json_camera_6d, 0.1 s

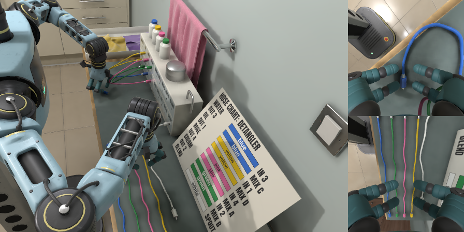R -99 147 817, -10 71 69, 94 -17 31, 24, tips 19 -20 109, 19 20 109, -19 20 109, -19 -20 109. L -332 -119 1207, -12 71 70, 36 -62 70, 23, tips 19 20 110, 19 -20 109, -19 -19 109, -19 20 109. Base. Camera 1590, 10 -71 -69
{"right": {"position": [-0.099, 0.147, 0.817], "rotation": [-0.339, -0.681, 0.649, 0.935, -0.168, 0.312], "gripper": 0.024, "thumb": [0.019, -0.020, 0.109], "index": [0.019, 0.020, 0.109], "middle": [-0.019, 0.020, 0.109], "ring": [-0.019, -0.020, 0.109]}, "left": {"position": [-0.332, -0.119, 1.207], "rotation": [-0.926, -0.333, 0.175, 0.356, -0.624, 0.695], "gripper": 0.023, "thumb": [0.019, 0.020, 0.110], "index": [0.019, -0.020, 0.109], "middle": [-0.019, -0.019, 0.109], "ring": [-0.019, 0.020, 0.109]}, "base": [0.000, 0.000, 0.000]}

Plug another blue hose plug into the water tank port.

{"right": {"position": [-0.099, 0.147, 0.817], "rotation": [-0.339, -0.681, 0.649, 0.935, -0.168, 0.312], "gripper": 0.024, "thumb": [0.019, -0.020, 0.109], "index": [0.019, 0.021, 0.109], "middle": [-0.019, 0.021, 0.109], "ring": [-0.019, -0.021, 0.109]}, "left": {"position": [-0.335, -0.115, 1.208], "rotation": [-0.926, -0.334, 0.176, 0.357, -0.624, 0.695], "gripper": 0.023, "thumb": [0.019, 0.019, 0.110], "index": [0.019, -0.020, 0.109], "middle": [-0.019, -0.020, 0.109], "ring": [-0.019, 0.019, 0.109]}, "base": [0.000, 0.000, 0.000]}
